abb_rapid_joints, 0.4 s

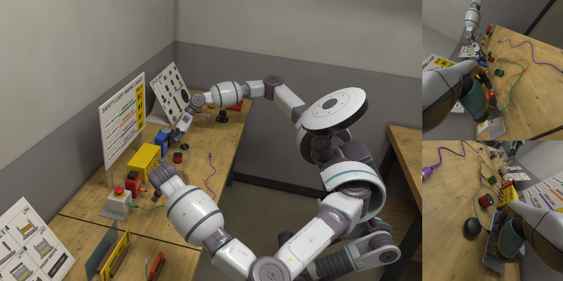R joints -34 109 61 92 130 -42 -82, 803 -438 841, 41 -2 -91, 25 96 9, 0, tips 26 43 133, 27 72 135, 9 56 79. L joints 117 49 -67 96 110 -65 -67, 806 127 950, 39 -17 -91, 21 97 -9, 15, tips 24 -33 133, 26 -83 135, 9 -54 92. Torso joints 268. Base. Camera 638 1125 1838, -2 -85 -53, -100 -3 8
T_ROB_R: MoveAbsJ [-34.0,108.5,61.3,92.2,130.4,-41.8,-82.4], vmax, fine, tool0;
T_ROB_R: g_MoveTo 0.4;
T_ROB_R: Set_thumb [25.9,43.3,133.2];
T_ROB_R: Set_index [26.9,72.5,134.9];
T_ROB_R: Set_middle [8.7,55.6,78.5];
T_ROB_L: MoveAbsJ [117.1,48.8,-67.2,96.1,109.6,-64.5,-66.6], vmax, fine, tool0;
T_ROB_L: g_MoveTo 14.9;
T_ROB_L: Set_thumb [24.4,-33.2,133.3];
T_ROB_L: Set_index [25.6,-83.2,135.1];
T_ROB_L: Set_middle [8.6,-53.9,92.3];
Set_torso [267.5];
Set_base [0.0,0.0,0.0];

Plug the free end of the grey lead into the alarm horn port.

T_ROB_R: MoveAbsJ [-33.9,108.8,61.5,91.7,130.7,-42.0,-82.6], vmax, fine, tool0;
T_ROB_R: g_MoveTo 0.0;
T_ROB_R: Set_thumb [26.8,64.2,123.4];
T_ROB_R: Set_index [30.7,53.2,125.5];
T_ROB_R: Set_middle [8.7,55.3,78.7];
T_ROB_L: g_MoveTo 15.5;
T_ROB_L: Set_thumb [24.5,-33.1,133.3];
T_ROB_L: Set_index [25.6,-83.4,135.1];
T_ROB_L: Set_middle [8.7,-53.9,92.1];
Set_base [-0.1,0.1,0.0];
